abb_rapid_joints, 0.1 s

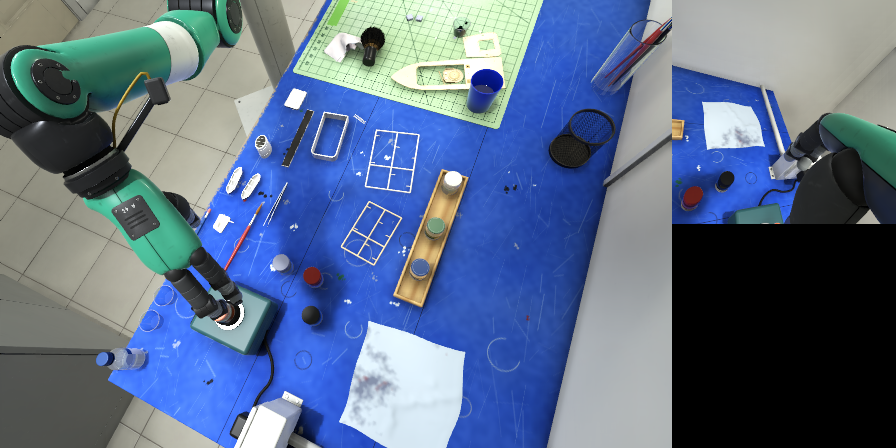R joints 30 31 95 22 -95 -31, 693 -243 1029, 1 0 -100, 99 16 0, 117, tips 21 -11 153, 30 127 154, 6 127 155. Camera 903 -72 1513, -36 3 -93, 36 93 -11
MoveAbsJ [29.9,30.8,95.3,22.3,-95.0,-30.7], vmax, fine, tool0;
g_MoveTo 117.0;
Set_thumb [21.2,-10.6,152.7];
Set_index [30.0,127.0,154.5];
Set_middle [5.9,126.6,154.9];

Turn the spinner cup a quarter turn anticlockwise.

MoveAbsJ [29.6,30.7,96.4,22.0,-96.1,-29.6], vmax, fine, tool0;
g_MoveTo 119.0;
Set_thumb [21.2,-13.6,152.1];
Set_index [29.9,129.4,153.7];
Set_middle [5.7,130.4,154.8];
